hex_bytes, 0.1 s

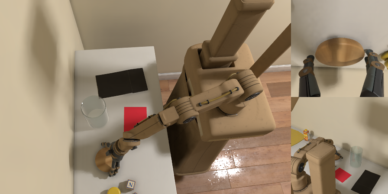R -96 1016 166, -43 88 -17, 37 0 -93, 106, tips 0 -68 120, 10 67 121, -10 67 121. Camera 1835, 6 91 41, 100 -6 0

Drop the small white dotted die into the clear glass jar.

7ED7FE7F2800800800000800800800800800800800800800
